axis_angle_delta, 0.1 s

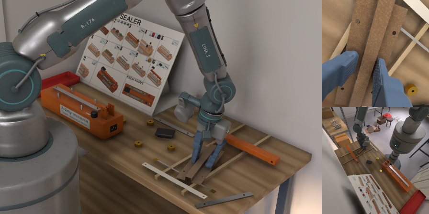R 529 -123 31, -8 16 -98, -41 89 18, 30. Base. Camera -418 -1043 895, 58 67 -47, 77 -64 4

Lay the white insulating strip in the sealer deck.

position: 0.1 -0.1 -0.4; rotation: -0.27 -0.90 -0.34 0.1
base: 0.0 0.0 0.0
